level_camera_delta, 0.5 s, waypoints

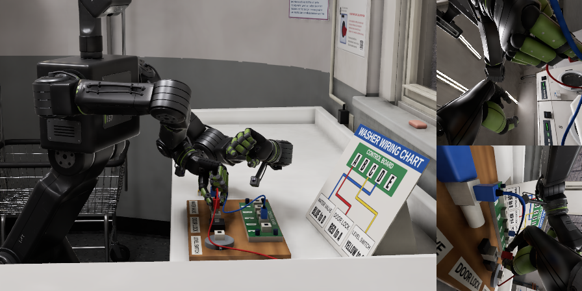R -1 546 1752, 13 64 -76, 99 -8 10, 4, tips 12 32 125, 16 57 127, 7 45 64, -10 43 57, -22 42 52. L 63 412 1679, -7 6 -100, 85 52 -3, 17, tips 15 -24 125, 15 -70 126, 7 -43 74, -10 -40 66, -22 -39 59. Base. Camera 1478, 0 22 98, 100 0 0

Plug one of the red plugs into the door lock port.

R499503501500500500496t503513496i502488496m500499500r500500500l500500500 L500500500500500500499t500501500i500500500m500500500r500500500l500500500 B500500500
